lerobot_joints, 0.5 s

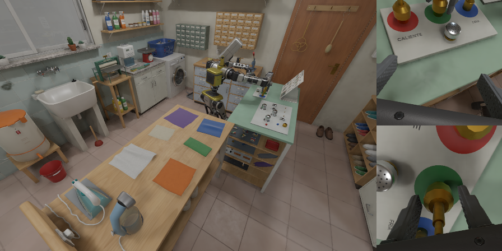R joints 79 54 -80 79 -97 90 -33, 508 -351 898, 0 0 -100, 85 -53 0, 51. L joints 84 5 -92 56 -49 55 116, 519 -142 952, -11 -77 -63, -99 14 0, 110. Torso joints 387. Base. Camera -1332 -1322 1797, 44 64 -63, 83 -56 1
{"right_j1.pos": 79.2, "right_j2.pos": 54.2, "right_j3.pos": -79.9, "right_j4.pos": 79.4, "right_j5.pos": -96.7, "right_j6.pos": 90.2, "right_j7.pos": -33.5, "right_grip.pos": 46, "left_j1.pos": 84.1, "left_j2.pos": 5.1, "left_j3.pos": -91.6, "left_j4.pos": 55.9, "left_j5.pos": -49.3, "left_j6.pos": 54.5, "left_j7.pos": 116.1, "left_grip.pos": 100, "t1.pos": 387.1, "forward.pos": 0.0, "left.pos": 0.0, "turn_left.pos": 0.0}

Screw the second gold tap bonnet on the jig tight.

{"right_j1.pos": 79.2, "right_j2.pos": 54.2, "right_j3.pos": -80.0, "right_j4.pos": 79.5, "right_j5.pos": -96.6, "right_j6.pos": 90.1, "right_j7.pos": -49.4, "right_grip.pos": 46, "left_j1.pos": 84.1, "left_j2.pos": 5.1, "left_j3.pos": -91.6, "left_j4.pos": 55.9, "left_j5.pos": -49.3, "left_j6.pos": 54.5, "left_j7.pos": 116.1, "left_grip.pos": 100, "t1.pos": 387.1, "forward.pos": 0.0, "left.pos": 0.0, "turn_left.pos": 0.0}
